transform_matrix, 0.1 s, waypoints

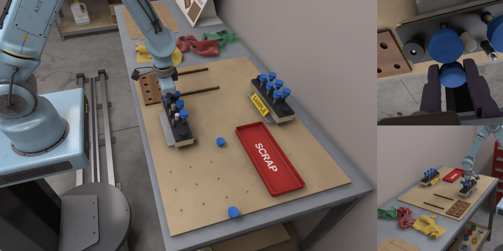R 469 58 125, 0 -1 -100, 0 -100 1, 26. Base. Camera 368 -617 683, 18 66 -73, 96 -27 -2
matrix: 1.000 -0.002 0.001 0.469 -0.002 -1.000 -0.010 0.058 0.001 0.010 -1.000 0.125; gripper: 0.026
base: 0.000 0.000 0.000

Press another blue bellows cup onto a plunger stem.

matrix: 1.000 -0.002 0.002 0.469 -0.002 -1.000 -0.004 0.058 0.002 0.004 -1.000 0.125; gripper: 0.018
